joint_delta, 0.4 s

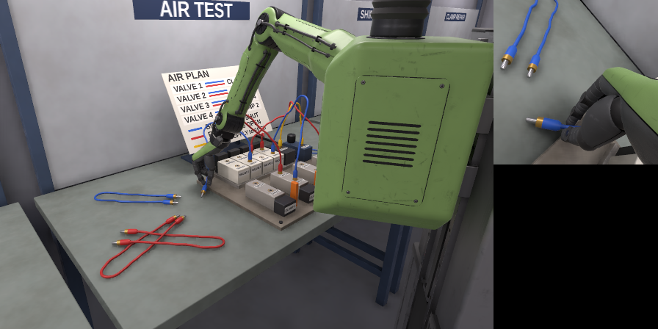R joints -64 133 94 -10 139, 506 -420 883, -12 1 -99, 99 -12 -11, 0, tips 20 38 125, 21 57 126, 6 33 91, -11 45 113. Torso joints 721. Base. Camera 99 489 1361, 26 -88 -39, -96 -29 0

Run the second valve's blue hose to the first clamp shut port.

R507494503502494500t500503499i500498499m500500500r500500500 B500500500
